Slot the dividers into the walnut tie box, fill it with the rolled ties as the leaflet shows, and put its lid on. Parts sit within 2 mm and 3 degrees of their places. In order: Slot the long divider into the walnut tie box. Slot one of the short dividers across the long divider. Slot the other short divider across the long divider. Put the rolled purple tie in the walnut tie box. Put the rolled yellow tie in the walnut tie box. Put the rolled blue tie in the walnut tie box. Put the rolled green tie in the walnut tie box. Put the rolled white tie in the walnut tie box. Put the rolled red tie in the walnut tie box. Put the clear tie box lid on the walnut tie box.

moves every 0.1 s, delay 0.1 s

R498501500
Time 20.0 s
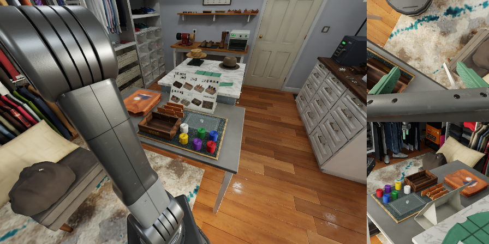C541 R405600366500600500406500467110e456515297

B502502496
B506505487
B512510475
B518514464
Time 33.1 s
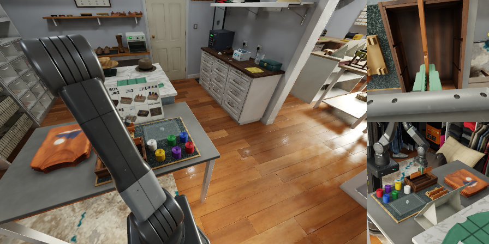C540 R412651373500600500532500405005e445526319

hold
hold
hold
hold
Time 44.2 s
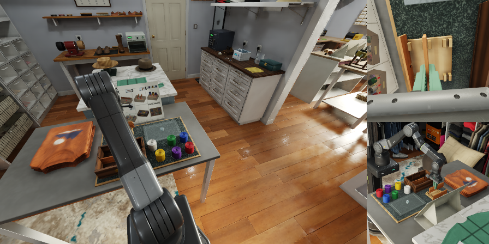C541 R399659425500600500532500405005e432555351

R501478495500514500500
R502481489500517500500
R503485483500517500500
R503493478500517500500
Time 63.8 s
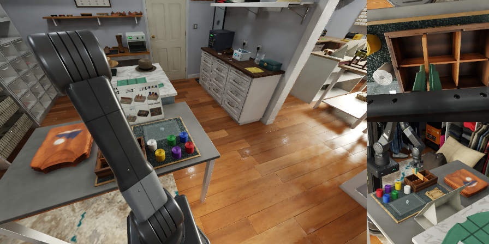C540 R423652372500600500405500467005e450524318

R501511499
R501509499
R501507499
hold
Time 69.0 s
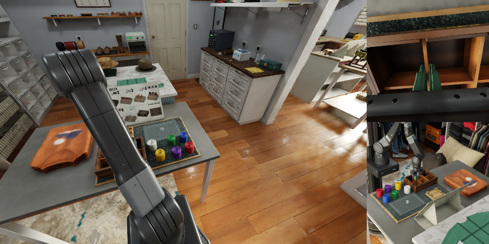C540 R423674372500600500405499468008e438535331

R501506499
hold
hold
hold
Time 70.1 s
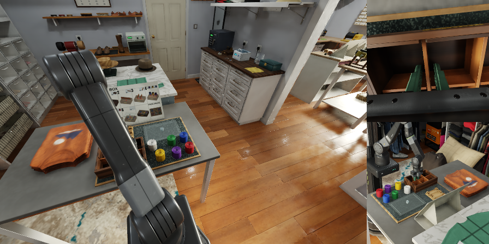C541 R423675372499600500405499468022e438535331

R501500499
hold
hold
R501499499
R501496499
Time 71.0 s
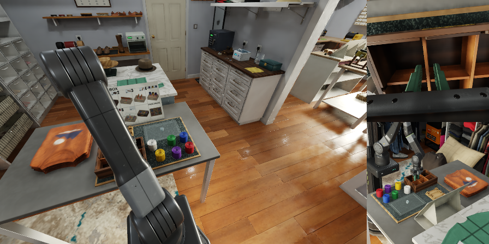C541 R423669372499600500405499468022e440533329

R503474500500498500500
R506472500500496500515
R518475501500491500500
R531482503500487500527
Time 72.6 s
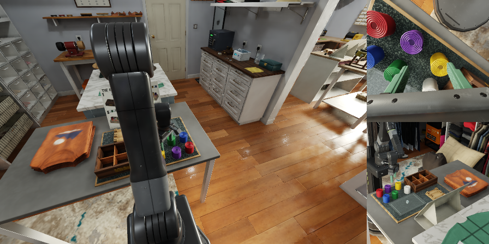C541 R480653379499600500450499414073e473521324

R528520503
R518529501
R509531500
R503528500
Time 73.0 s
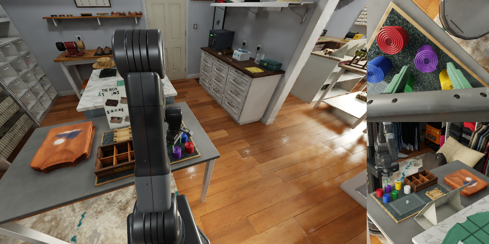C541 R490662380499600500456499410073e478525332

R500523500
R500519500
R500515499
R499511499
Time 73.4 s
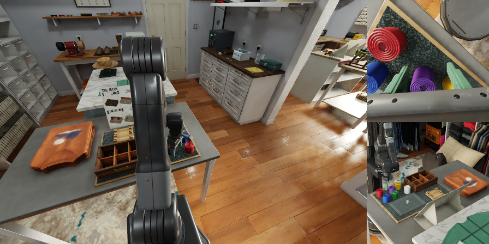C541 R491669380499600500455499410073e478529340

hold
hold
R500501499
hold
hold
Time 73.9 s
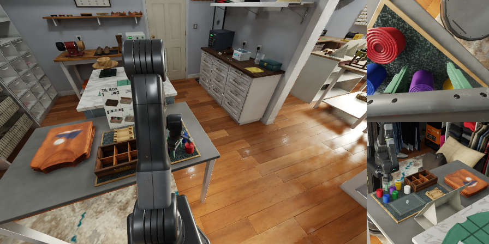C541 R491672380499600500455499410073e478531342

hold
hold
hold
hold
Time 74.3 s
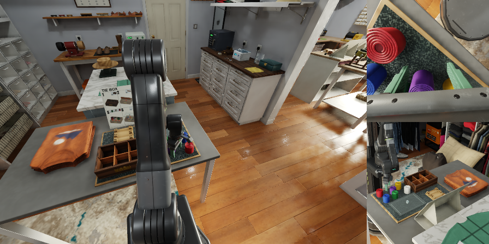C541 R491671381499600500455500411073e478531342

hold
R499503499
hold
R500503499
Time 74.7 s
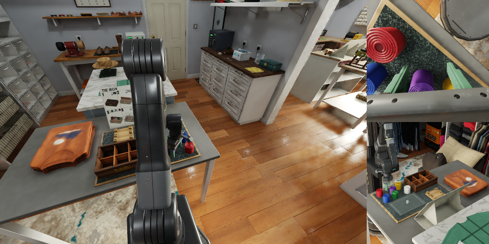C541 R490671380499600500455499411073e478530341

R500503499
R500501499
R500498499
R500495499
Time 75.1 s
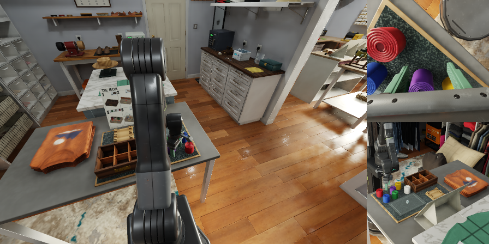C541 R491670380499600500455500410073e478530340

R500491500
R499491499500504500500
R498490502501511500500
R496491505500515499500
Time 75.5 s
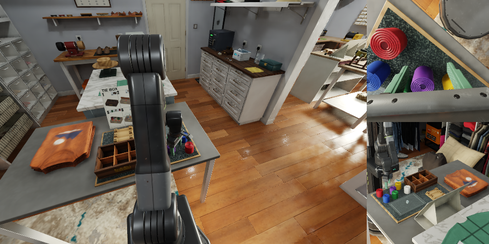C541 R490665380499600500451500413073e478528337

R493499507499516499500
R490502509500516500500
R489505510500516500500
R490505509500516500500
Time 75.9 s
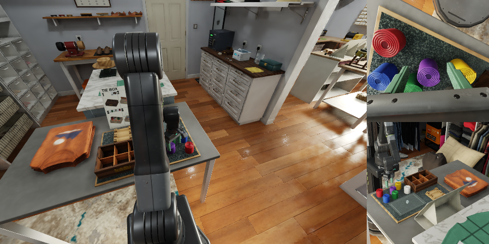C541 R487662384500600500431500427073e476527335

R490504508500515500500
R491504507500513500500
R493504505501511500500
R495503504501508500500
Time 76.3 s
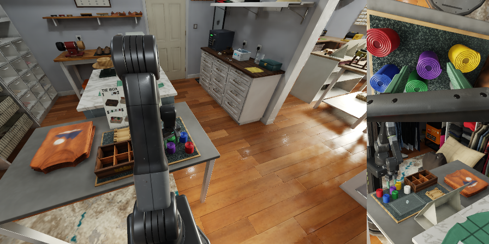C541 R483662388500600500417500444073e474528337

R497504501500505500500
R499500501500503500500
R500500500
hold
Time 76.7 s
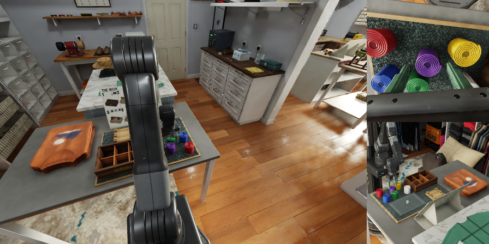C541 R482663389501600500413500450073e473529338

hold
R500503499
R500506499
R500510499
R500513498
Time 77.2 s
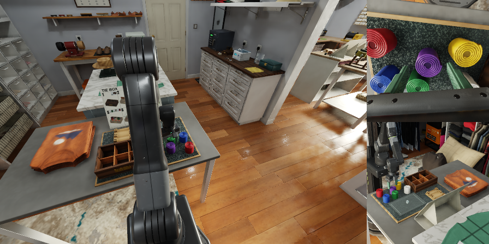C541 R482664389500600500413500450073e473529339

R500515499
R500515499
R500511500
R500507499
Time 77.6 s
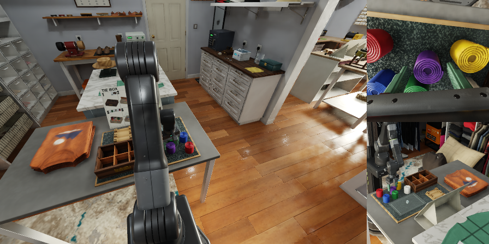C541 R482670389500600500413500450073e472532344

R500504499
hold
hold
hold
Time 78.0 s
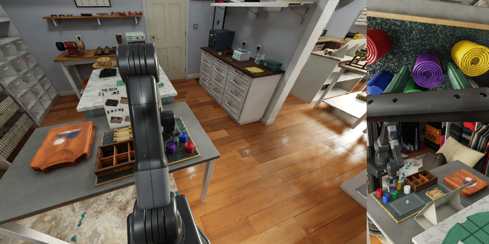C541 R482672389500600500413500450073e472534345

R500500500500500500460
R500500500500500500460
R500501499500500500460
R500501499500500500460
R500501499500500500460
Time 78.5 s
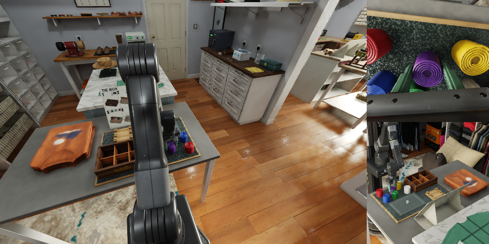C541 R482672389500600500413500450055e472534345

R500501499500500500490
R500501499500500500490
R500501499501500500490
hold
R500501499500500500500
hold
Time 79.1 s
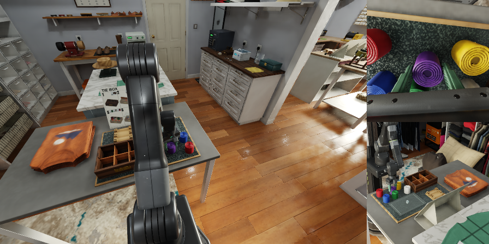C541 R482672389500600500413500450055e472533345

hold
hold
R500499499
R500496499
R500493499
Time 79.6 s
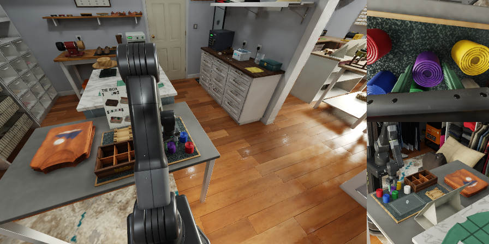C541 R482672389500600500413500450055e472533345

R500489498
R500485498
R500481499
R500477499
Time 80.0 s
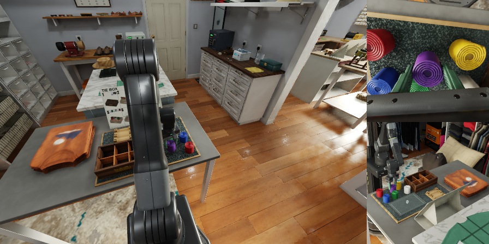C541 R482666389500600500413500450055e473530341

R499473499
R495470499500497500500
R489471499500493500500
R479479499500490500500
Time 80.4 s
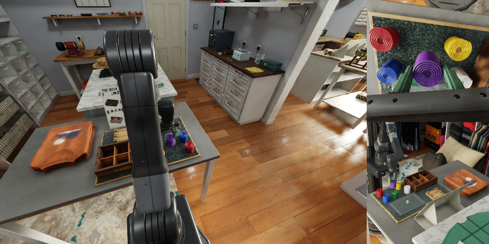C541 R480653389500600500415500447055e474525332

R469489499500488500500
R463499499500488500500
R462504499500488500500
R464505499500488500500
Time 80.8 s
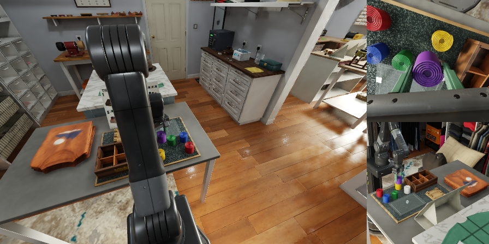C541 R467647389501600500426501433055e470522325

R464506498500488501500
R464505498500488501500
R464504499500488500500
R464503499500487500500
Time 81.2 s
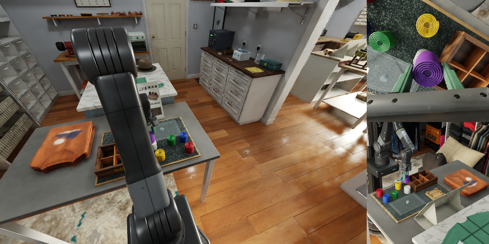C540 R451648389501600501439501420055e463523325

R464501499500488501500
R465501498500490501500
R466502498500492501500
R474511498500495500500
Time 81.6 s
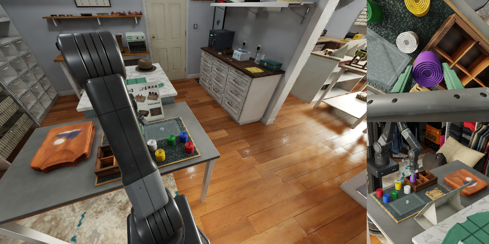C541 R435648388500600500454500411055e455525325

R483519499
R491522499
R497521499
R501517499
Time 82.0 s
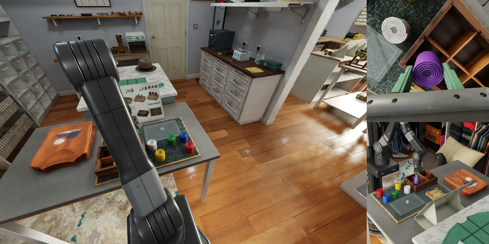C541 R428655388501600500456500410055e449529329

R501513499
R501509499
R501505499
hold
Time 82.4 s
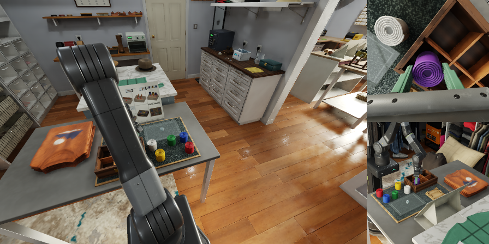C541 R428661388501600500456500410055e447532332

R501501500
hold
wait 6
R501502499
R501504500
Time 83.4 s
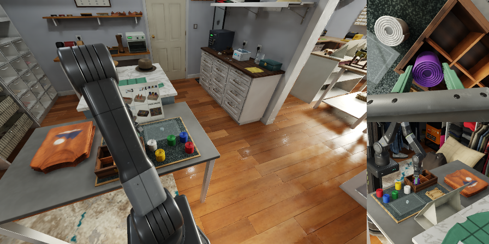C541 R428662388500600500456500410055e446532333

R501507500
R501509500500500501500
R501510500
R501510500
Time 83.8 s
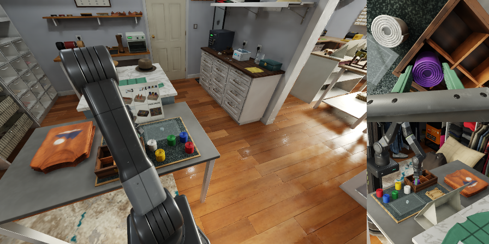C541 R428665388500600500456500410055e446533334

R501510500
R501510500
R501507499
R501504499
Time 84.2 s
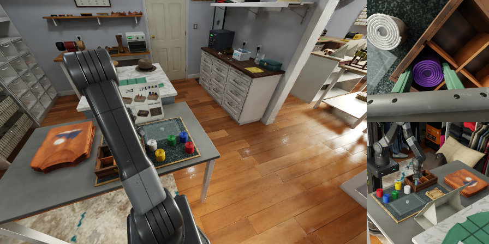C541 R428669389500600500456500410055e444536337

hold
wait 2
R500501499
R499501499
hold
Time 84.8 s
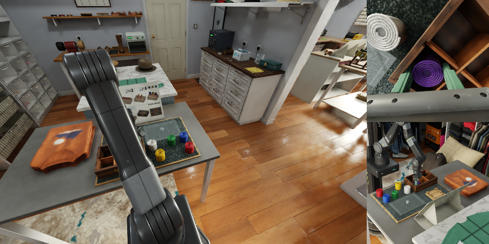C541 R428670389500600500456500410055e444536337

R500500500
hold
hold
R501500499500501500514
R501500499500501500505
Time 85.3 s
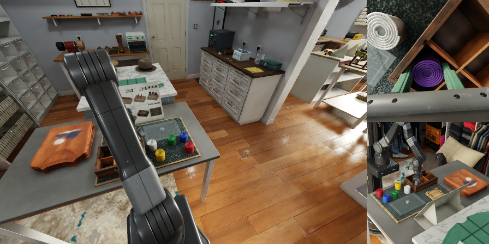C541 R428670389500600500456500410055e444536337

R500501499500500500500
R500501499
hold
hold
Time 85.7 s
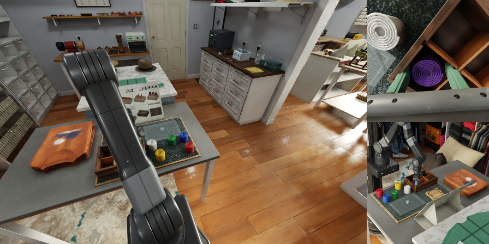C541 R428670389500600500456500410060e444536337

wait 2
R501498500
R501496500
R501492499
R501488499
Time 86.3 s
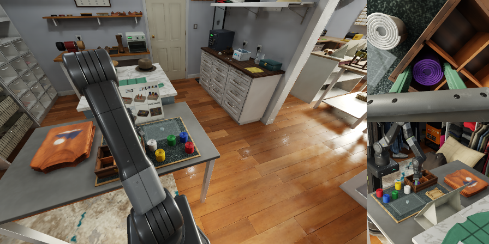C541 R428669389500600500456500410060e444536337

R501482498
R501478498
R504474498
R508474496
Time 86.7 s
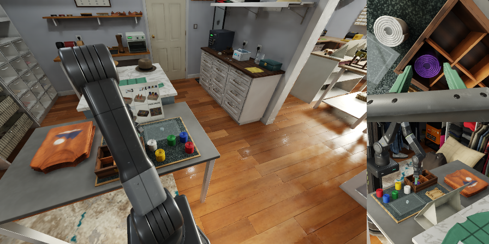C541 R428661388500600500456500410060e447532332

R517481494
R525489492500500500509
R530496491
R532500489500500500513
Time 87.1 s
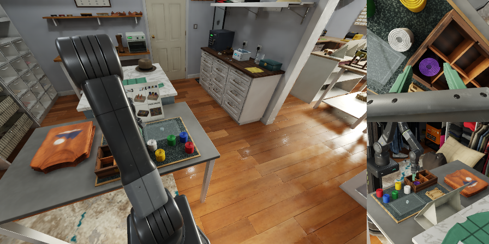C541 R435652386500600500456500410060e454526326

R532502489
R532502490
R532502490
R532501490
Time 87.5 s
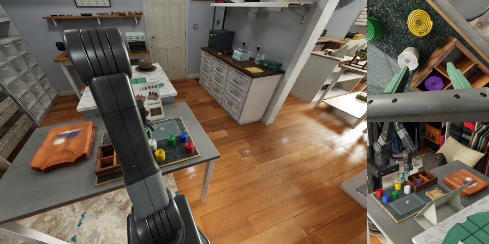C541 R447652383499600500456500410073e461523324

R531503489
R529506489
R523511491
R517516494
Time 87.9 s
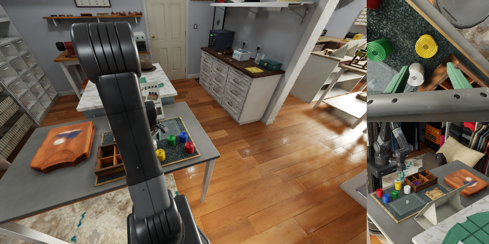C540 R462652378499600500456500410073e467521321

R510518496
R504517498
R501514499
R500511499
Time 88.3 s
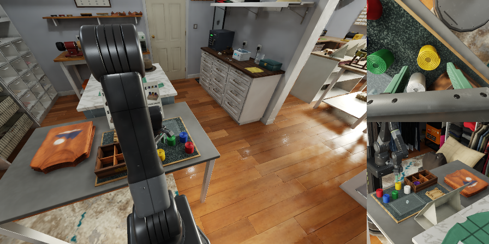C541 R467657376499600500456500410073e468522325

hold
hold
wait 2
R500505500
R500507500
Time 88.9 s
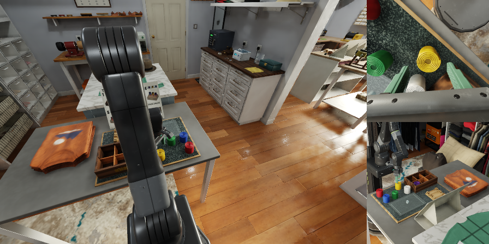C541 R467659376500600500456500410073e467523326

R500508500
R500507499
hold
hold
